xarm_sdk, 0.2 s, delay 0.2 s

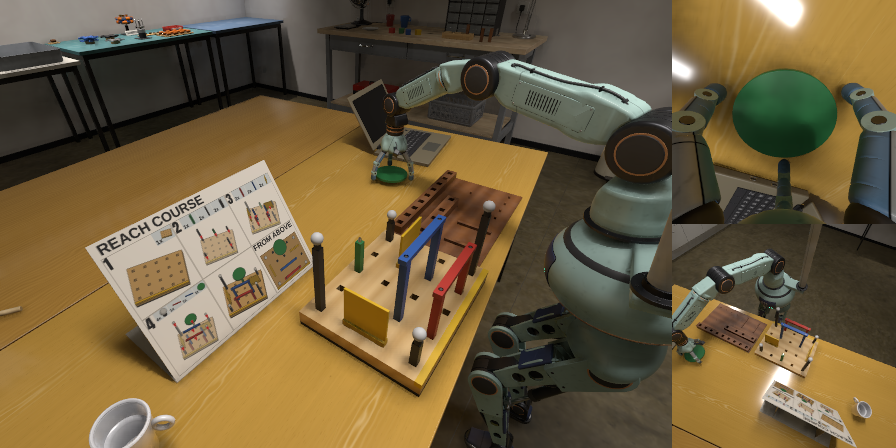R 613 -241 749, 0 0 -100, 100 4 0, 137, tips 0 -77 147, 67 38 147, -66 38 147. Base. Camera 90 865 1373, 47 -67 -58, -82 -57 -1
arm.set_servo_cartesian([613.0, -240.5, 748.6, 179.9, 0.2, 92.2])
arm.set_gripper_position(822)
arm.move_thumb(0.0, -76.6, 146.5)
arm.move_index(66.8, 38.3, 146.8)
arm.move_middle(-66.3, 38.3, 146.7)
base.move(0.0, 0.0, 0.0)

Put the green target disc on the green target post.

arm.set_servo_cartesian([613.0, -240.5, 742.7, 179.8, 0.2, 92.2])
arm.set_gripper_position(793)
arm.move_thumb(0.0, -70.6, 146.5)
arm.move_index(61.9, 35.3, 146.7)
arm.move_middle(-61.4, 35.3, 146.7)
base.move(-0.2, 0.0, 0.0)
